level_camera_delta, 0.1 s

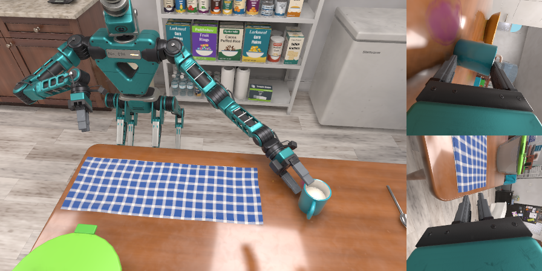R -446 654 729, 19 54 -82, 10 -84 -53, 20. L 328 700 502, 53 29 -79, 12 -95 -27, 76. Camera 761, 0 69 72, 100 -1 0

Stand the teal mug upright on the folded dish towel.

R500501500500500500500 L495503499501491500499
